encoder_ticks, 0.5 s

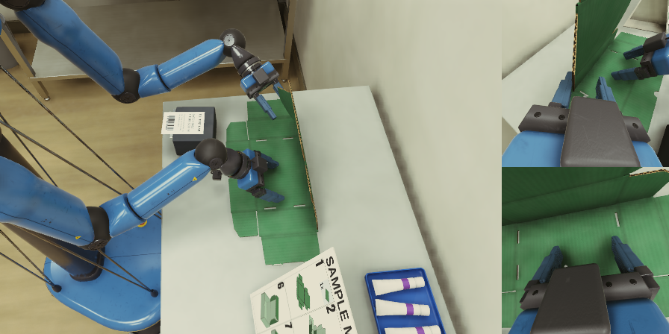R joints -24 7 103 -17 -69 23, 596 -54 901, 71 1 -70, 1 -100 0, 94. L joints 9 15 98 57 -78 -73, 626 116 993, 52 -75 -41, -85 -47 -23, 45. Torso joints 673. Base. Camera 482 -560 1827, 5 51 -86, 100 -9 0
1775,2130,3222,1849,1267,2315,94,2149,2218,3159,2699,1164,1219,45,673,0,0,2048

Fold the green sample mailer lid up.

1777,2132,3208,1854,1267,2315,94,2129,2150,3232,2622,1233,1153,35,672,0,0,2048
